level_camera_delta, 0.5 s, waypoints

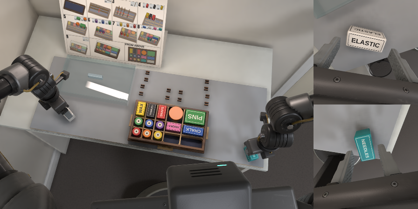R 340 1036 217, 0 100 0, 97 0 23, 44. L -375 1032 383, 0 100 -1, 69 0 -72, 89. Base. Camera 1113, -1 93 36, 100 1 0

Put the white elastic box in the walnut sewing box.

R500500500500502500500 L500506499500500499500 B500500500
